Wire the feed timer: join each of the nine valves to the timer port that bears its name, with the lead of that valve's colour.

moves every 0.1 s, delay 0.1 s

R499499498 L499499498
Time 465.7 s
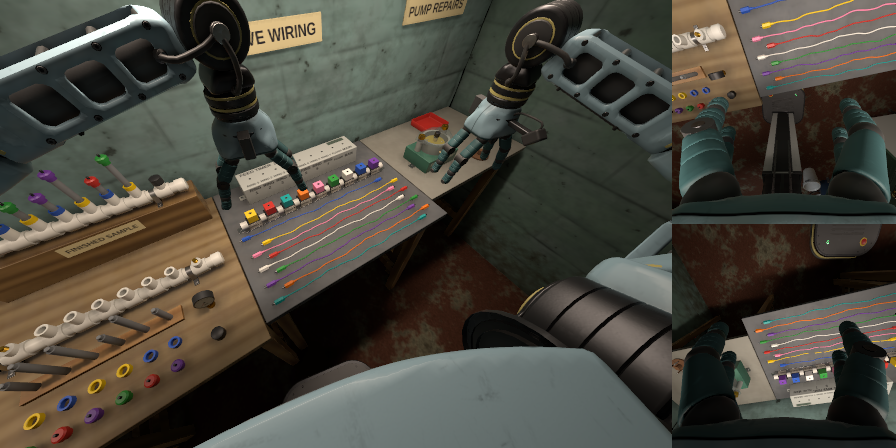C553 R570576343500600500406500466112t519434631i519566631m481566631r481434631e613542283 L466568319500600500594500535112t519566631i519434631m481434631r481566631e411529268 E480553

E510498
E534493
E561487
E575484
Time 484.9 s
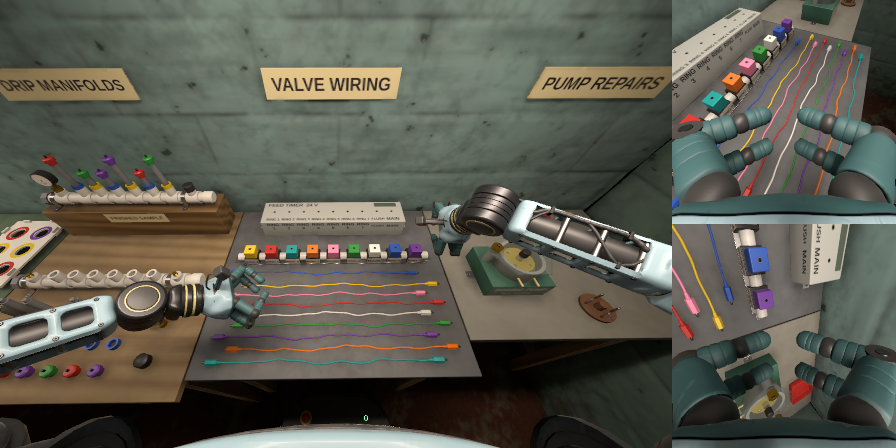C549 R570612336515589543500457590021t519481609i519519609m481519609r481481609e619561261 L459622301577553536543500410021t519519609i519481609m481481609r481519609e372554233 E500549

R525481458470493473500e490502517
R520479462472493478500e491502515
R516480468476494483500e492501513
R512483475481496487500e494502510
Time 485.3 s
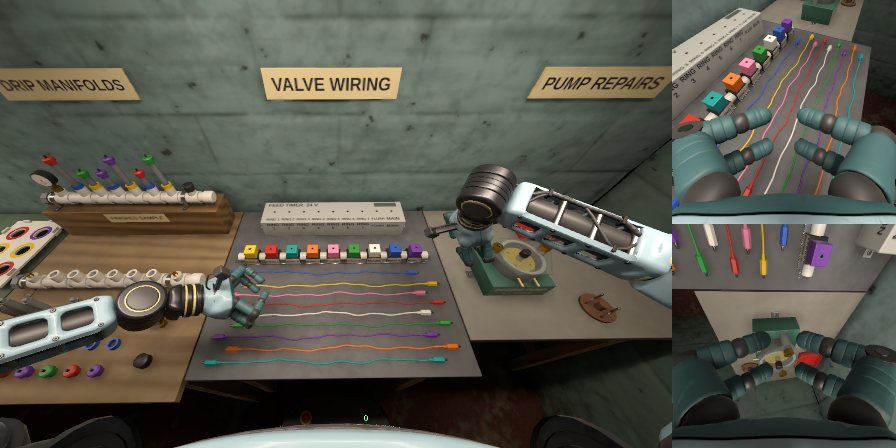C549 R577606323536592517484488598021t519481609i519519609m481519609r481481609e616562265 L459622301577553536543500410021t519519609i519481609m481481609r481519609e372554233 E500549

R509488483487497491500
hold
hold
hold
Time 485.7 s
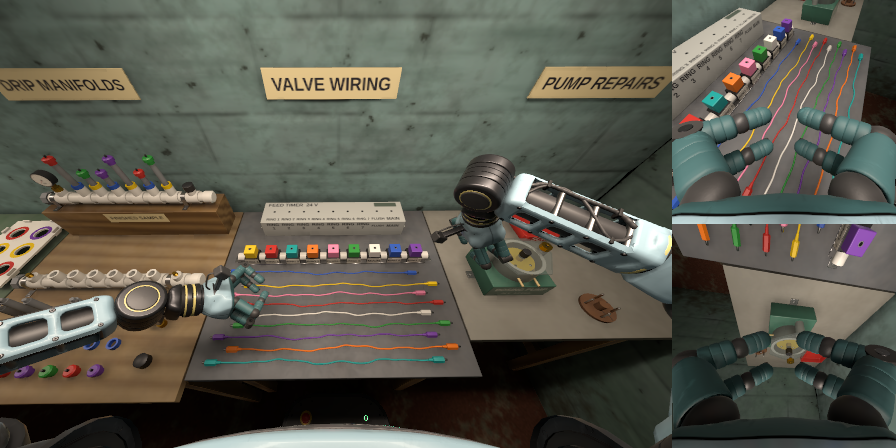C549 R579603319542590508481500598021t519481609i519519609m481519609r481481609e615562266 L459622301577553536543500410021t519519609i519481609m481481609r481519609e372554233 E500549

hold
hold
B502508500
B506521501
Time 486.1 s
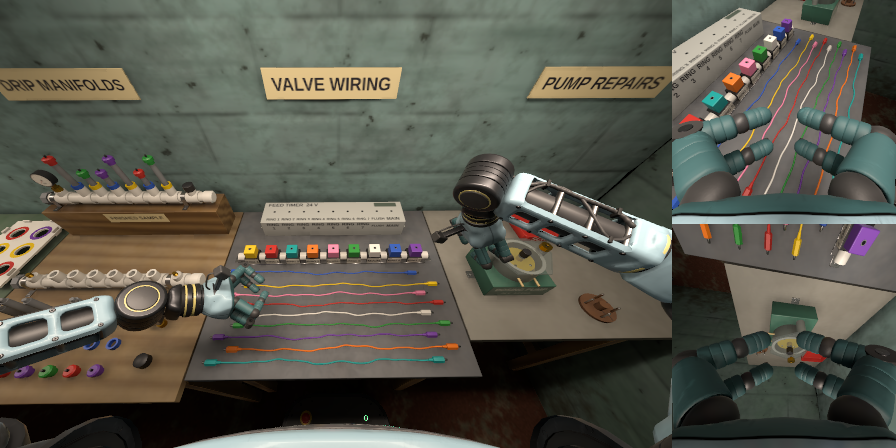C549 R579603319543590508481500598021t519481609i519519609m481519609r481481609e614562267 L458622302577553536543500410021t519519609i519481609m481481609r481519609e370554234 E500549

B510536501
B512546502
R493498500 B513551502
B513548502
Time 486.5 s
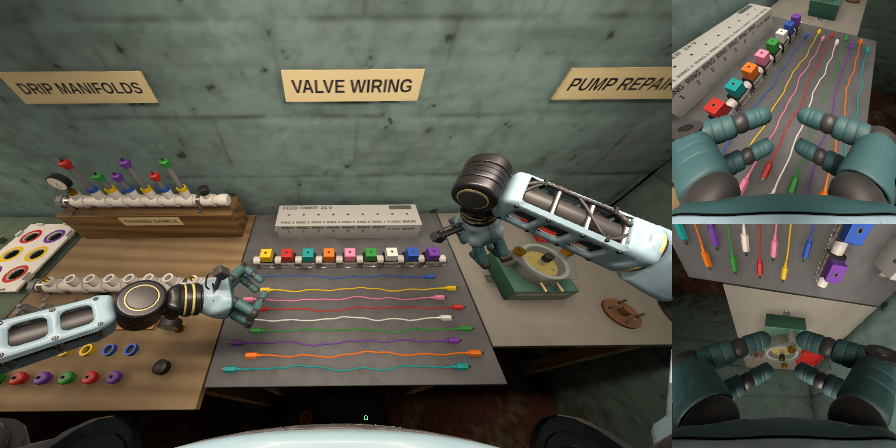C549 R579603319543590508481500598021t519481609i519519609m481519609r481481609e615562267 L458623302577553536543499410021t519519609i519481609m481481609r481519609e372554233 E500549

B511539501
B507526501
B503511501
hold
